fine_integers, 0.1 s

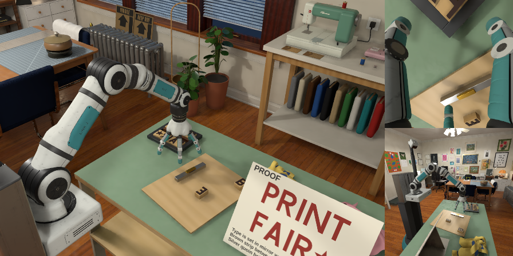R 673 14 77, 0 1 -100, -19 -98 -1, 158, tips 0 -91 147, 85 -28 147, 53 73 147, -53 73 147, -86 -28 147. Base. Camera -299 -827 1044, 65 52 -56, 63 -78 1
67315,1410,7701,-31179,2965,73,15810,0,-9057,14681,8549,-2802,14660,5322,7337,14684,-5327,7270,14688,-8574,-2763,14653,0,0,0

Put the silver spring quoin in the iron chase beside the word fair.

64955,-2941,7542,-30093,9149,112,15810,0,-8998,14689,8536,-2802,14668,5299,7263,14696,-5302,7236,14699,-8550,-2733,14671,-3,-9,2
